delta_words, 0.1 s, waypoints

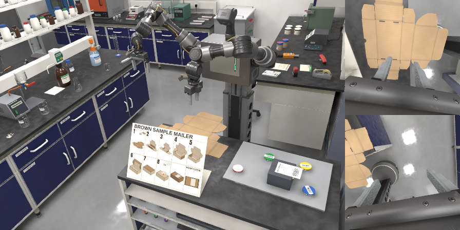R -278 761 1781, 0 100 0, -82 0 57, 110. L 46 852 1465, -6 100 8, 69 -2 72, 49. Base. Camera 1995, -5 54 84, 100 9 0

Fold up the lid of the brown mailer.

R near 1 L down 15 near 10 tipaway 2 ccw 11 tipright 1 close 6 B500500500
